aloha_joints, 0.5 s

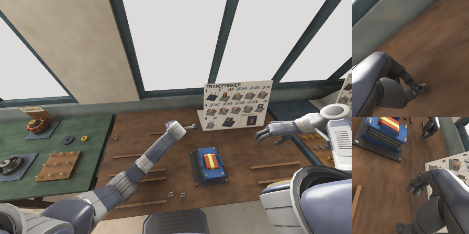R joints -88 -64 112 72 96 -103 -89, 345 -490 937, 0 0 -100, 36 93 0, 60, tips 15 9 124, 24 84 125, 6 85 125, -10 41 66, -22 39 59. L joints -15 29 -35 76 -16 -77 55, 521 -46 821, 5 0 -100, -100 -9 -5, 0, tips 14 -42 124, 18 -55 125, 6 -44 67, -10 -40 60, -21 -39 54. Torso joints 594. Base. Camera 110 -11 1455, 65 -7 -76, -10 -99 0
[-0.267, 0.515, -0.606, 1.333, -0.272, -1.348, 0.967, 0.00, 0.014, -0.042, 0.124, 0.018, -0.055, 0.125, 0.006, -0.044, 0.067, -0.010, -0.040, 0.060, -0.021, -0.039, 0.054, -1.533, -1.120, 1.952, 1.259, 1.672, -1.797, -1.558, 0.63, 0.015, 0.009, 0.124, 0.024, 0.084, 0.125, 0.006, 0.085, 0.125, -0.010, 0.041, 0.066, -0.022, 0.039, 0.059, 0.594, 0.000, 0.000, 0.000]

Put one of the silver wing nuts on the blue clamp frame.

[-0.270, 0.528, -0.601, 1.351, -0.264, -1.375, 0.954, 0.00, 0.018, -0.059, 0.117, 0.019, -0.037, 0.117, 0.006, -0.045, 0.063, -0.010, -0.041, 0.058, -0.021, -0.040, 0.052, -1.533, -1.120, 1.952, 1.259, 1.672, -1.797, -1.558, 0.62, 0.015, 0.009, 0.124, 0.024, 0.084, 0.125, 0.007, 0.084, 0.125, -0.010, 0.041, 0.065, -0.021, 0.039, 0.059, 0.594, 0.000, 0.000, 0.000]
